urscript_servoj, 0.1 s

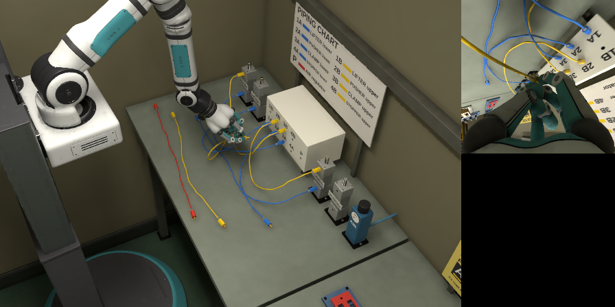R joints -4 52 124 38 -40 -4, 572 -60 147, 58 -35 -74, 63 -37 68, 24, tips 0 32 89, 10 -1 145, -3 -11 124, 8 -14 107, -10 -1 145. Torso joints 940. Base. Camera -77 -1137 1398, 34 60 -73, 87 -49 0
servoj([-0.0769, 0.9074, 2.1701, 0.6695, -0.6943, -0.0679])
rq_move(216)
set_thumb([0.000, 0.032, 0.089])
set_index([0.010, -0.001, 0.145])
set_middle([-0.003, -0.011, 0.124])
set_ring([0.008, -0.014, 0.107])
set_little([-0.010, -0.001, 0.145])
set_torso([0.940])
set_base([0.000, 0.000, 0.0000])

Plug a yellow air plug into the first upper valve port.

servoj([-0.0672, 0.8847, 2.1621, 0.4935, -0.6523, -0.0652])
rq_move(206)
set_thumb([0.000, 0.028, 0.100])
set_index([-0.003, 0.000, 0.137])
set_middle([-0.012, -0.016, 0.111])
set_ring([0.012, -0.016, 0.094])
set_little([0.004, 0.000, 0.137])
set_base([0.000, 0.000, -0.0004])
